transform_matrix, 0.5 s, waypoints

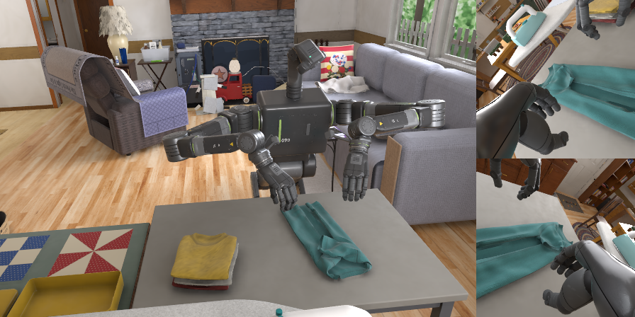R 509 -133 917, 3 2 -100, 72 69 4, 36, tips 15 21 124, 21 72 125, 4 72 125, -13 73 122, -28 75 109. L 481 92 915, 4 -2 -100, -90 44 -4, 36, tips 15 -21 125, 21 -72 125, 4 -72 125, -13 -73 122, -28 -75 109. Base. Camera 1495 -334 1547, -90 6 -42, 8 100 -4
right matrix: -0.695 0.719 0.029 0.509 0.719 0.694 0.022 -0.133 -0.004 0.037 -0.999 0.917; gripper: 0.036; thumb: 0.015 0.021 0.124; index: 0.021 0.072 0.125; middle: 0.004 0.072 0.125; ring: -0.013 0.073 0.122; little: -0.028 0.075 0.109
left matrix: -0.438 -0.898 0.036 0.481 -0.899 0.437 -0.018 0.092 0.000 -0.040 -0.999 0.915; gripper: 0.036; thumb: 0.015 -0.021 0.125; index: 0.021 -0.072 0.125; middle: 0.004 -0.072 0.125; ring: -0.013 -0.073 0.122; little: -0.028 -0.075 0.109
base: 0.000 0.000 0.000

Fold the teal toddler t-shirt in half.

right matrix: -0.687 0.723 0.067 0.398 0.726 0.684 0.065 -0.097 0.001 0.093 -0.996 0.878; thumb: 0.015 0.022 0.124
left matrix: -0.434 -0.897 0.086 0.379 -0.901 0.432 -0.038 0.025 -0.003 -0.094 -0.996 0.877; thumb: 0.015 -0.021 0.124
